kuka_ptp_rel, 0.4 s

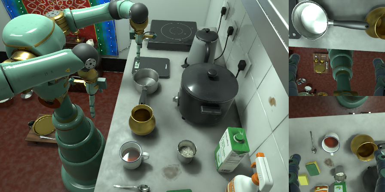R joints -16 127 34 118 126 -83 -48, 306 -225 1239, 0 0 -100, 0 100 0, 83, tips 0 -50 96, 0 49 97. L joints 96 28 -71 92 -85 111 -25, 403 71 1210, 0 0 -100, 0 -100 0, 83, tips 0 50 96, 0 -49 97. Torso joints 501. Camera 493 -607 1720, -7 66 -75, 99 10 0

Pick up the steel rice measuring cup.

R: PTP_REL {A1 0.07, A2 -0.09, A3 -0.35, A4 0.40, A5 -0.20, A6 0.39, A7 0.12}
L: PTP_REL {A1 -0.16, A2 0.03, A3 -0.06, A4 0.11, A5 -0.13, A6 -0.13, A7 0.02}
